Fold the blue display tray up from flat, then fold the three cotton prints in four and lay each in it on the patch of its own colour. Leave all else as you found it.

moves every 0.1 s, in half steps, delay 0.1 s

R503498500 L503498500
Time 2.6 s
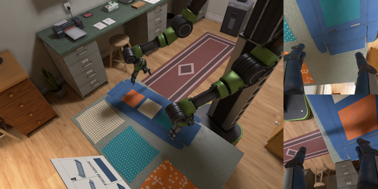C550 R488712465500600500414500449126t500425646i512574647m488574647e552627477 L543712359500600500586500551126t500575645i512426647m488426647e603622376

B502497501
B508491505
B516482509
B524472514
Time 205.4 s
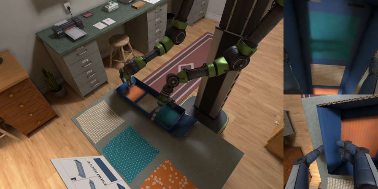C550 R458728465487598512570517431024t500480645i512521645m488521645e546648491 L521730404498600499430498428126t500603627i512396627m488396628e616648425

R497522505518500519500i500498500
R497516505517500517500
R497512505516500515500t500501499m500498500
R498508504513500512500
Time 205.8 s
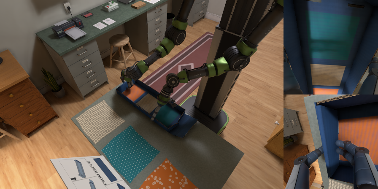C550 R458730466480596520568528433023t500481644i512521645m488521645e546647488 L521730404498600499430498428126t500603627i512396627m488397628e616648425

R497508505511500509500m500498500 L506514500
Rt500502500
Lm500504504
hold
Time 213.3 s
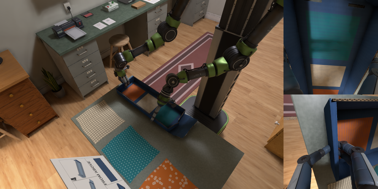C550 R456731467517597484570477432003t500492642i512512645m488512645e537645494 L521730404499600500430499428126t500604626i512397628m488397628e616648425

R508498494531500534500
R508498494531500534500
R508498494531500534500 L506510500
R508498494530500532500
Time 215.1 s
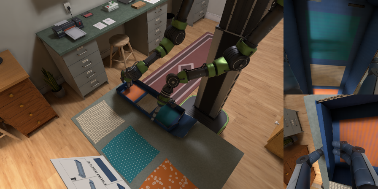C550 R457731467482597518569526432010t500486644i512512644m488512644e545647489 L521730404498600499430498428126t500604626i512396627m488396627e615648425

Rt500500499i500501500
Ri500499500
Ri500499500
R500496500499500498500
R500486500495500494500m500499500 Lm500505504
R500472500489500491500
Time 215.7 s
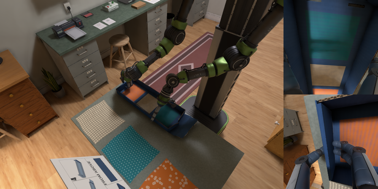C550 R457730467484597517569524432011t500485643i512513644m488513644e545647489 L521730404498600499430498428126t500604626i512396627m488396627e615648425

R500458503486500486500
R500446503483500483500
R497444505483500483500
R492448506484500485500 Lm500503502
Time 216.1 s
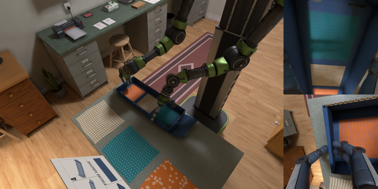C550 R457724467491599509571513430010t500485643i512513644m488513644e546648492 L521730404498600499430498428126t500604626i512396627m488397628e615648425

R489462512487500485500t500498501i500501501m500502501
R485476516487500485500t500496502i500504502m500504502
R485492516490500488500t500496502i500505502m500505502
R489502512t500497501
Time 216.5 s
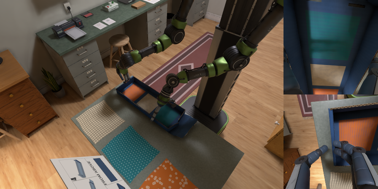C550 R455719469499600502571502430016t500482645i512516645m488516645e544648493 L521730404498600500430499428126t500604626i512397628m488397628e615648425

R494506505t500498501i500503501m500503501
Lm500501501
hold
hold
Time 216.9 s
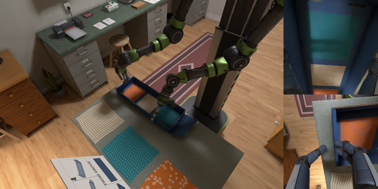C550 R454720469500600500571500430021t500480646i512518646m488518646e543647494 L521730404498600499430499428126t500604626i512396627m488396627e615648425

hold
R503504500
R503514500
R503520500
R503522500
R501524502i500502501m500502501
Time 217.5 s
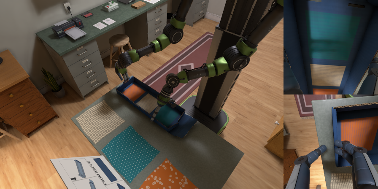C550 R454721469500600500571500430020t500480646i512518645m488517645e543647493 L521730404498600499430498428126t500604626i512397628m488396627e615647425

R501522502500500500500
R501522502i500503502m500503502 L506514500
R501522502i500503503m500503503
R501524502i500504503m500504503
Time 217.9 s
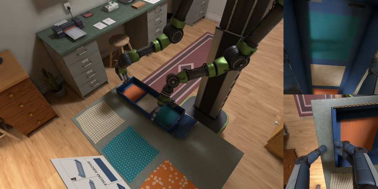C550 R454721469500600499572499430020t500480646i512517645m488517645e542647493 L521730404498600499431498428126t500603626i512397628m488396627e615647425

hold
Ri500504504m500505504
Ri500505504
Rm500506504 L507516502
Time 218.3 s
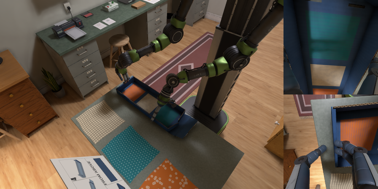C550 R454721469500600499572499430020t500480646i512517645m488517645e542647493 L521730404498600499431498428126t500603626i512397628m488396627e615647425

Ri500506504
Rm500507503
R501524502i500507503
Rm500507503
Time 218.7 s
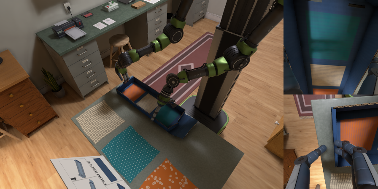C550 R454721469501600499572499430021t500480646i512518646m488518646e542647493 L521730404498600499431498428126t500603626i512397628m488396627e615647425

Rm500508503
hold
Ri500507504
hold
Rm500508504
Ri500508504 L497500500t500494505
Ri500508503 L503492500t500498502m500501501
Rm500509503 L506482500t500501500m500499500
L509464498m500499500
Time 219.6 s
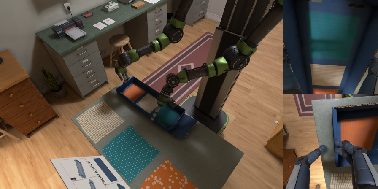C550 R454721470501600499572499430021t500480646i512518647m488518647e542647493 L521730404499600499431499428126t500603627i512398628m488396628e616648425

L510446494500498500500i500499499
Ri500508503 L517438483500488500500t500499500i500499499m500502501
L525442476502480499500
Rm500509503 L520460478502480499500
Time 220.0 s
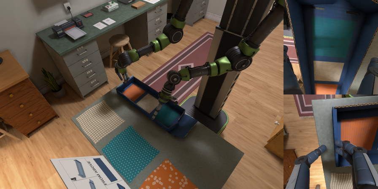C550 R454721470501600499572499430022t500480646i512519647m488519647e542647493 L523721403498600499433498426126t500603627i512398629m488397628e620649425

L514480486
hold
hold
L497500500499500498500
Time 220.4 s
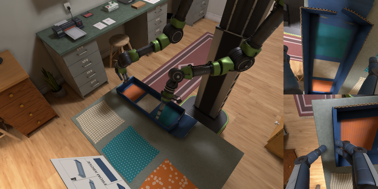C550 R454721470501600499572499430022t500480646i512519647m488519647e542647493 L526718400499600500438499421126t500601628i512398629m488398628e622650424

Ri500508503
hold
Rm500509503 L502500496500496500500t500491506i500510506m500510506
L507500489500486500500t500487509i500513508m500514508
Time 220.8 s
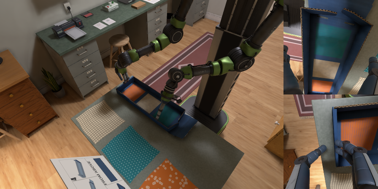C550 R454721470501600499572499430022t500480646i512519647m488519647e542647493 L526717400499600499438499421126t500601628i512399629m488398629e621650424

L513498484500478500500t500487509i500513508m500513508
L517498480500472500500t500489508i500512508m500512508
L519498479500470500500t500488508i500512508m500511508
Rm500510503 L519498479502468499500t500488507i500511507m500511507
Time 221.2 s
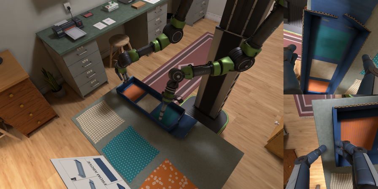C550 R454721470501600499572499430022t500480646i512519647m488519647e542647493 L528717398499600499448499415126t500586639i512414639m488414639e622650424

L519498479500468497500t500487505i500511506m500511506
L517498477500468497500t500488503i500511504m500512504
Ri500508503 L517496477499470498500t500489501i500511502m500510503
L517496477500470500500t500488500i500512501m500511501
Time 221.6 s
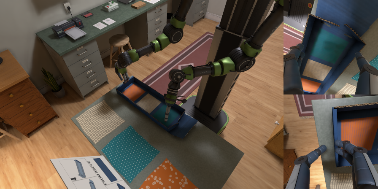C550 R454721470501600499572499430022t500480646i512519647m488519647e542647493 L531716394500600500464499407125t500570646i512428646m488428646e622650424

L519496479500470500500t500489500i500512500m500513500
L519498479502470499500t500489500i500511500m500512500
L519498479500468497500t500488500i500511500m500512500
L517498477500468497500t500488500i500511500m500512500
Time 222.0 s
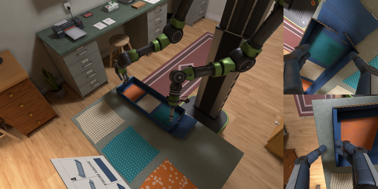C550 R454721470501600499572499430022t500480646i512519647m488519646e542647493 L534716391499600500480500402097t500556646i512443647m488442647e622650423

L517496477499468498500t500489500i500511500m500512500
L517496477500470500500t500495500i500511500m500512500
L519496479500470500500t500495500i500505500m500505500
L519498479502470499500t500496500i500505500m500505500
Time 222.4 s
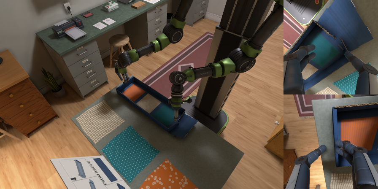C550 R454721470501600499572499430022t500480646i512519647m488519646e542647493 L537715387500600500497500400072t500545646i512456647m488456647e622650422

L519500479502468499500i500502500
L517502477502470499500t500487498i500511499m500511499
L520506478502470499500t500496500i500503500m500503500
L522508476503470500500t500502500i500501500m500499500
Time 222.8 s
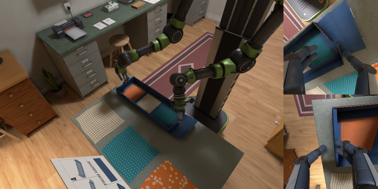C550 R454721470501600499572499430022t500480646i512519646m488519646e542647493 L541715383500600501516501401055t500535645i512463646m488464646e621649421

L523512475503468500500i500497500
L523512475503468500500
L523512475503470500500
L522512476503470500500
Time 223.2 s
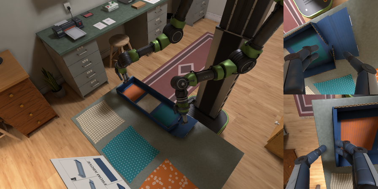C550 R454721470501600499572499430022t500480646i512519646m488519646e542647493 L545716380499600502531502405063t500541645i512460646m488460646e621649419

L523512478503470500500
L523512478503468500500
L525512476501470502500
L523512475501470502500
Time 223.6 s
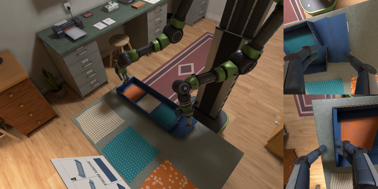C550 R454721470501600499572499430022t500480646i512519646m488519646e542647493 L549718376498600504548504413064t500541645i512460646m488460646e621649418

L523512475503470500500
L522512476503468500500
L522512476503468500500
L522512476503470500500
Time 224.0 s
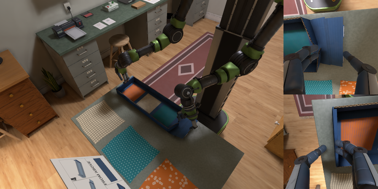C550 R454721470501600499572499430022t500480646i512519646m488519646e542647493 L553720372496600504562506422064t500541645i512460646m488460646e622649416

L520510480503474500500
hold
hold
hold
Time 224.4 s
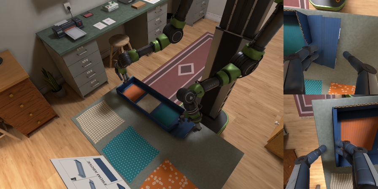C550 R454721470501600499572499430022t500480646i512519646m488519646e542647493 L555721369496600505571507430064t500541645i512460646m488460646e622649415

hold
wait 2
L496502498
L494502500
L494502500
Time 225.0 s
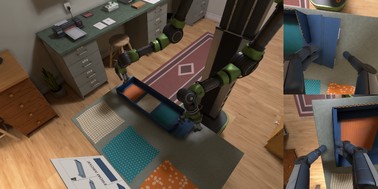C550 R454721470501600499572499430022t500480646i512519646m488519646e542647493 L555722369496600505571507430064t500541645i512460646m488460646e621649415

L496502501
hold
hold
L500516500505500506500
L504532499510500512500
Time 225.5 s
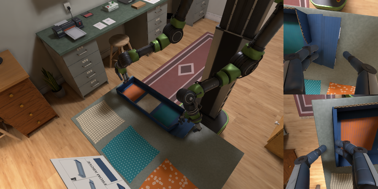C550 R454721470501600499572499430022t500480646i512519646m488519646e542647493 L555722369495600506571508430064t500541645i512460646m488460646e621649415

L506546500513498515500
L501550502513498515500
L495540504509500511500
L489528509
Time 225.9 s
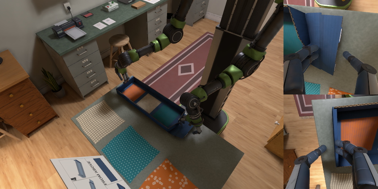C550 R454721470501600499572499430022t500480646i512519646m488519646e542647493 L555729370487598513570518431064t500541645i512460646m488460646e623649414

L482518516500500500500
L479512518493500495500
L480504517491500492500
L485498513488500489500
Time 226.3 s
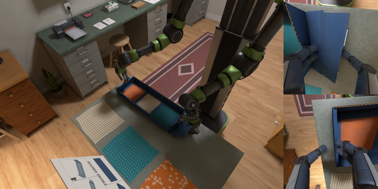C550 R454721470501600499572499430022t500480646i512519646m488519646e542647493 L553731372488599511570516431064t500541645i512460646m488460646e621648414

L489494509487500485500
L491492508484500482500
L491488508482500481500
L488484510479500478500
